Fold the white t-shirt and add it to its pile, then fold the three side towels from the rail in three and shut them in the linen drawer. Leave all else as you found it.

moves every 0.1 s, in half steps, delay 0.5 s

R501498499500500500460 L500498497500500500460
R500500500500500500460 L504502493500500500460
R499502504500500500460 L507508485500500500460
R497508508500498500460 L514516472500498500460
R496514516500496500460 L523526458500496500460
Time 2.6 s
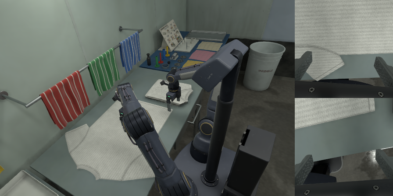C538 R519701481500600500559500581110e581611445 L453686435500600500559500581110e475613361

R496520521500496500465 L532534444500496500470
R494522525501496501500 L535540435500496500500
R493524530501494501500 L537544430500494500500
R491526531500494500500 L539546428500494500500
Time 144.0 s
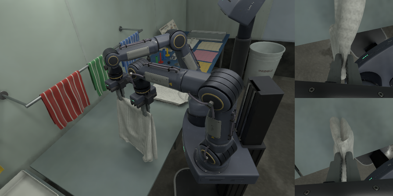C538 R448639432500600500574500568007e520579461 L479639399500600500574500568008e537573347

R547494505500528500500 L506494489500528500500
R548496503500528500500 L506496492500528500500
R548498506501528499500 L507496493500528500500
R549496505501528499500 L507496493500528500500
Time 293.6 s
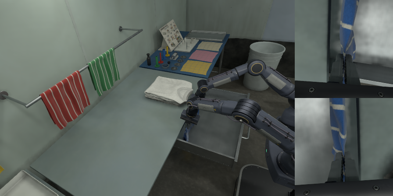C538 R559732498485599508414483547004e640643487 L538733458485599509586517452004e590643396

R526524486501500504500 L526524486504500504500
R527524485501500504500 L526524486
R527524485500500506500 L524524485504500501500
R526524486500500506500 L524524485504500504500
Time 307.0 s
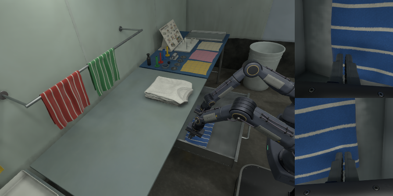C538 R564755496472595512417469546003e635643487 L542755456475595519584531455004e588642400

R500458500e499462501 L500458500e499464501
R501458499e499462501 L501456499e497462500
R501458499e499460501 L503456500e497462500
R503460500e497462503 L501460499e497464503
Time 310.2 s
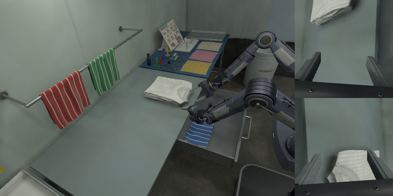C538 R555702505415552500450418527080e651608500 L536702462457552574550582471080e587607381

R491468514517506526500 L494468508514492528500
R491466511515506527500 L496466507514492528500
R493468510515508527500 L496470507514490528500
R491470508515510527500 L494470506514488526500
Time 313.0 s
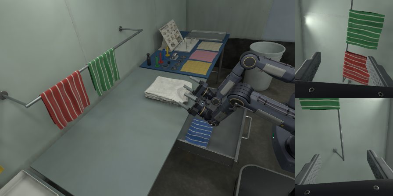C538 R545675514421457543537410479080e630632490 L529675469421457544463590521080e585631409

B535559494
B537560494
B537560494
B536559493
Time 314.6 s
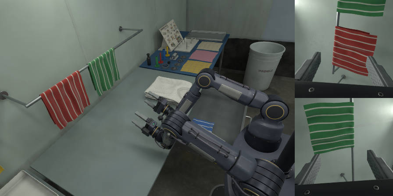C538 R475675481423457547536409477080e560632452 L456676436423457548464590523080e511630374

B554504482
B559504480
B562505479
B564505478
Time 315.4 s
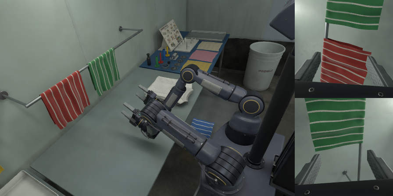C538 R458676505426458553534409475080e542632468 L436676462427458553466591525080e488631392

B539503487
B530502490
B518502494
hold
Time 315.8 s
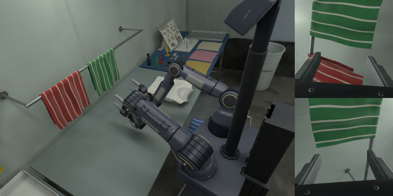C538 R446675524429458557533409473080e526632484 L422676482430457557467590527080e468631412

hold
hold
L500500500
hold
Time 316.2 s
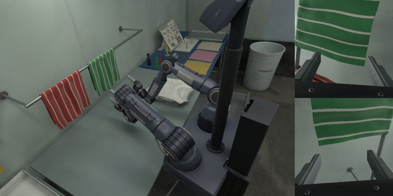C538 R437675539432457560532409472080e516632496 L411676498432457560468590528080e455630426

hold
hold
R501498499 L500498497
R491498503 L493500499
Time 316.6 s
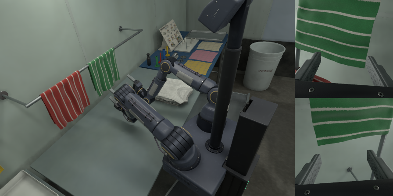C538 R437675539432457560532410471080e515632497 L411675498433457560468590529080e454630427

R482498507 L483500497
R469500511 L472500494
R463502514500502500500 L462500493
R460502517 L460500497
R462498518 L463498502
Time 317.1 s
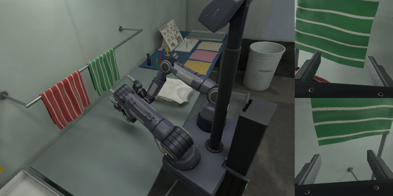C538 R436675540432457560532409472080e514632497 L411676499433457560468590529080e453631427

R469496519 L472496508
R476496518 L477494514
R481494518 L480494517
R483492517 L481494518
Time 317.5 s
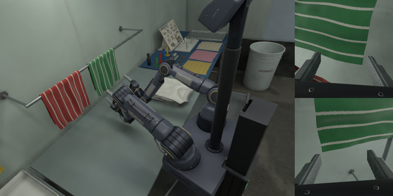C538 R430676542432457560532410471080e513635496 L405676498433457560468590528080e452632426

R484494515 L484494515
R487492513 L484492513
R491486508 L489488508
R494482506 L493482504
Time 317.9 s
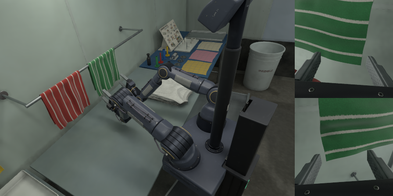C538 R423676546433457560532410471080e511640495 L398676500433457560468590529080e451633426

R499482501 L500482500
R500486500 L503486500
L503492500
hold
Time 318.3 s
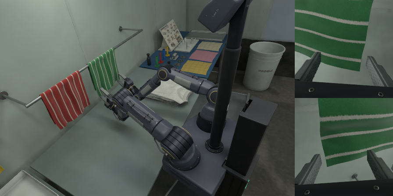C538 R419674550433457560532410471080e510643495 L394675504433457560468590529080e451635426

hold
hold
hold
hold
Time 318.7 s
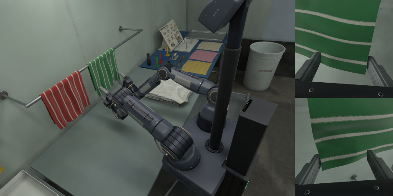C538 R418671551433457560531410471080e510641495 L393672504433457560468590529080e451633426

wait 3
R499494501500500500460 L500496500500500500460
R497494503500500500460 L497494503500500500460
R499494501500500500460 L500494500500500500460
R503498497
R507498493500500500460 L507500493500500500460
R510502490500500500460 L510502490500500500460
R511502489500500500460 L513504490500500500460
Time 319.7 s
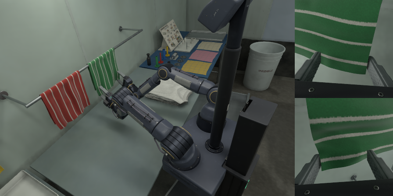C538 R418671551432458560531409471080e510641495 L393672504433458560468591528080e451633426

R511502489500500500461 L513502490
R511502489 L513502490
R510502490 L510502490
R507500493 L507502493
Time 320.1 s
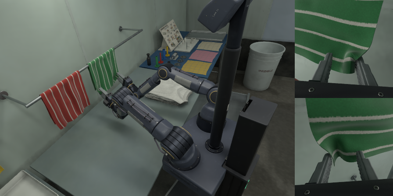C538 R418671551432458560531409471040e510641495 L393672504432458560469591528039e451633426

hold
hold
hold
hold
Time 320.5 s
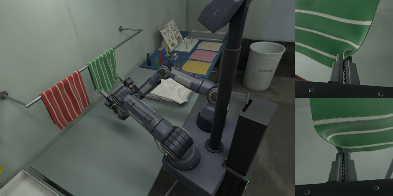C538 R420672549432458560531409472002e511639495 L395672502432458560469591528003e451632425

hold
hold
hold
R506496497499500499500 L504496496
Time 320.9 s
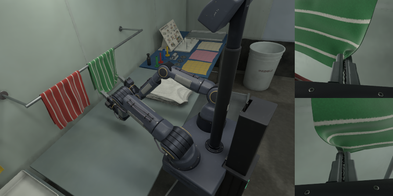C538 R421672548432458560531409472002e511639495 L396673502432458560469591528003e451632425

R510494493497500497500 L509492492497500497500
R516490485494500494500 L516488487494500494500
R520486480492500491500 L519484485492502491500
R524482479489498489500 L521482482489502489500
R526482478487496487500 L523480478486504486500
R527484476485492484500 L523480478485508484500e503440460
R526484478485490481500e542434506 L521482479483510483500
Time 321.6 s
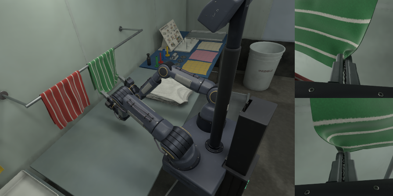C538 R421672548432459561530409472002e511637495 L397672501432459561469591528003e451630425

R524484479483486480500 L520484480482512481500
R524484479482484479500 L523484483480514480500
R526482478480484477500 L520482480480516480500
R526484478482484479500 L520482480480516480500
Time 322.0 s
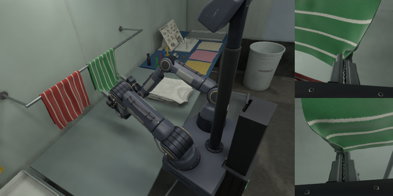C538 R426669544428469562523405479002e515626494 L401669498430469565477595521003e453620421

R524486479482482479500 L517484480480516480500
R524484482482484479500 L519482482480514480500
R524476482482486479500 L520478480480512477500
R526472480479486479500 L521472482480512477500
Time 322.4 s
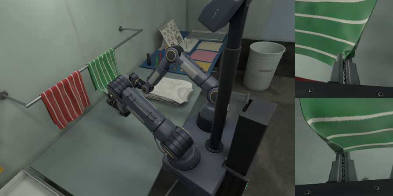C538 R431666539420487558511401493002e525612495 L405666494433487573491599510003e455607411

R528464480479488479500 L521468482480512477500
R528460480478490477500 L519464482482510476500
R526456478476492479500 L517458483480508474500
R526454478476492479500 L517454483480506474500
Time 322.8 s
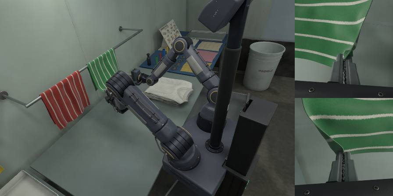C538 R435663535413507549496400506002e536600494 L408663490441506581506600496003e458595399

R524456479476492479500 L519456482480506474500
R526456480476492479500 L520456480480506474500
R527454476478494480500 L519452479480506477500
R527452473482496481500 L521450479483504480500
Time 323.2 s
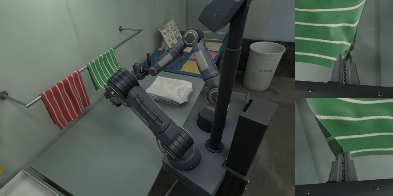C538 R440658532412524540482403518002e550590491 L412658487449524583519597484003e464586386

R529448472486498483500 L523446478485502484500
R530442473490500484500 L524442476486500489500
R533440473493504487500 L526440478489496491500
R533438473497506489500 L524438476490494496500
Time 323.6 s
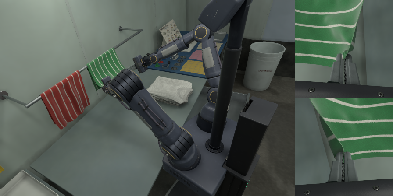C538 R446647527416546528464413534002e562585489 L416647483461546580537587468003e469582375

R536438473499506490500 L524438476490494498500
R536436473499506490500 L523436475490494498500
R534440475499508490500 L526438475490494496500
R533444476500508489500 L529440472490494496500
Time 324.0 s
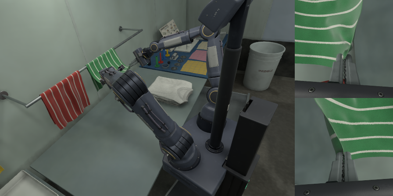C538 R451637522422558521454422542002e569581484 L420637479468559574546578458003e474579368

R533446473500506489500 L527444471490494498500
R534444472500508489500 L526446472489492500500
R534448472500508489500 L527448473489492500500
R534448472503508489500 L527450473490492501500
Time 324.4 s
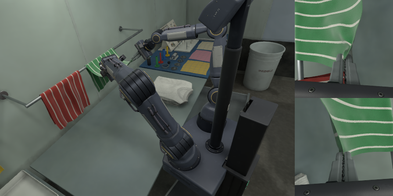C538 R458626518426564523450426545002e575577477 L424626474467564569550574455003e480577364

R534450472503508489500 L527450471490492501500
R536452471502508487500 L527452471489492500500
R536458471500508486500 L529458472487494498500
R537464469500508486500 L530466473486494497500
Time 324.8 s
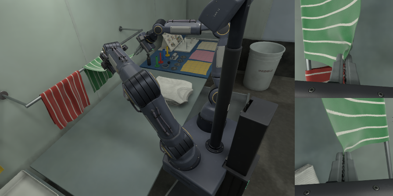C538 R465613512434570527447430548002e579576473 L430612468464570562553570452003e484576361

R538472468499508484500 L533474471483492497500
R538478468497508483500 L534482469483492497500
R536484468497508483500 L533486471484494496500
R530488471499506484500 L527488473486494497500
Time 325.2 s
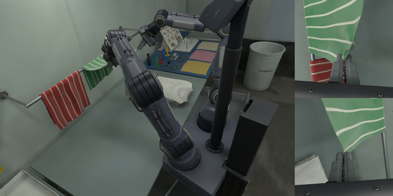C538 R472603506441574532444434551002e581575470 L435602462461574554556566450003e486575359

R523490478500504489500 L521490479489496497500
R514494486499502493500 L514494486493498499500
R507498493499502496500 L510496493
R504498496
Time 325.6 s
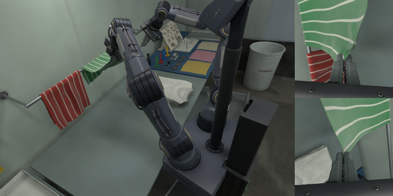C538 R479597501450580534441440554002e581575469 L441597457460580545559560447003e486575360

hold
hold
R501500499
hold
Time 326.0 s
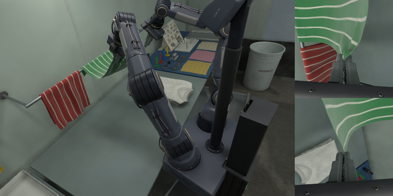C538 R484595496460584535438446557002e580574468 L446595453460584537563554444003e487575361

hold
hold
hold
hold
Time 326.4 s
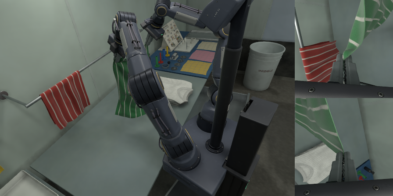C538 R485594495461585535437447557002e580574468 L446594452460584536562554443003e487575361

hold
hold
hold
hold
